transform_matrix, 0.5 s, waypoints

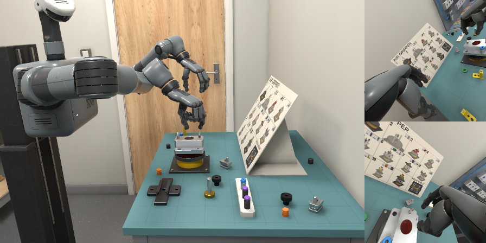R 526 -54 158, 5 -3 -100, 94 -33 6, 17, tips 16 23 124, 26 70 125, 6 44 75, -13 41 66. L 515 291 222, 0 -1 -100, -91 43 0, 60, tips 17 -8 124, 27 -84 125, 6 -85 125, -16 -85 121. Base. Camera 595 -1046 467, -10 95 -28, 99 9 -6
right matrix: 0.331 0.942 0.054 0.526 0.944 -0.330 -0.027 -0.054 -0.008 0.060 -0.998 0.158; gripper: 0.017; thumb: 0.016 0.023 0.124; index: 0.026 0.070 0.125; middle: 0.006 0.044 0.075; ring: -0.013 0.041 0.066
left matrix: -0.425 -0.905 -0.001 0.515 -0.905 0.425 -0.005 0.291 0.005 -0.002 -1.000 0.222; gripper: 0.060; thumb: 0.017 -0.008 0.124; index: 0.027 -0.084 0.125; middle: 0.006 -0.085 0.125; ring: -0.016 -0.085 0.121
base: 0.000 0.000 0.000

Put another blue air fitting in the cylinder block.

right matrix: 0.278 0.961 0.016 0.644 0.961 -0.277 -0.008 -0.199 -0.003 0.018 -1.000 0.126; thumb: 0.017 0.023 0.123; index: 0.026 0.069 0.125; middle: 0.006 0.044 0.074; ring: -0.013 0.040 0.066
left matrix: -0.425 -0.905 0.000 0.515 -0.905 0.425 -0.006 0.292 0.006 -0.002 -1.000 0.222; gripper: 0.059; thumb: 0.017 -0.009 0.124; index: 0.027 -0.085 0.125
